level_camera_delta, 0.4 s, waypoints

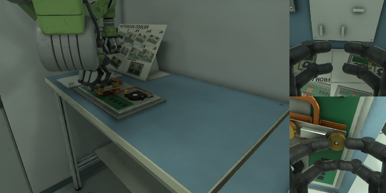R -190 244 672, 1 99 11, -58 9 -81, 18, tips 18 -17 131, 18 17 130, -18 5 129, -18 -5 129. L -186 177 1026, 0 100 0, -66 0 75, 15, tips 18 15 130, 18 -16 131, -18 -15 130, -18 15 130. Base. Camera 283, 0 39 92, 100 1 0

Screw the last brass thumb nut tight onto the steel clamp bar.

R516500510509610507485t501517489i499476486m500479485r500521485 L500500500500500500501t500500500i500500500m500499500r500500500 B500500500
